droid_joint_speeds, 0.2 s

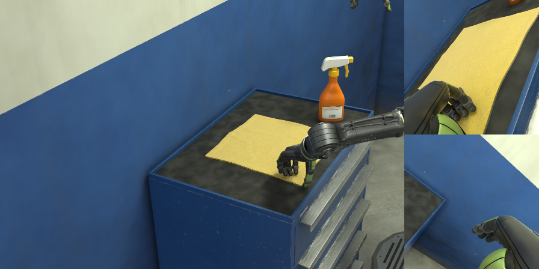R joints 146 8 -90 89 -71 93 -99, 356 59 337, 0 0 -100, 100 0 0, 96, tips 15 -12 123, 21 106 124, 4 106 125, -13 107 122, -28 104 102. L joints 50 95 -59 54 139 -77 -83, 334 666 17, 7 -4 -100, -82 57 -7, 48, tips 15 -16 124, 21 -78 125, 4 -78 125, -12 -79 122, -28 -81 109. Torso joints 414. Camera -158 1861 867, 49 -72 -48, -84 -54 -6

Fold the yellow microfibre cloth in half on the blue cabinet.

[0.00, 0.00, 0.00, 0.00, 0.00, 0.00, 0.00, 0.00, 0.000, 0.000, 0.000, 0.000, 0.000, 0.000, 0.000, 0.000, 0.000, 0.000, 0.000, 0.000, 0.000, 0.000, 0.000, 0.00, 0.00, 0.00, 0.00, 0.00, 0.00, 0.00, 0.60, 0.003, -0.028, 0.001, 0.000, 0.021, 0.000, 0.000, 0.021, 0.000, 0.000, 0.023, 0.000, 0.000, 0.032, 0.000, 0.000]
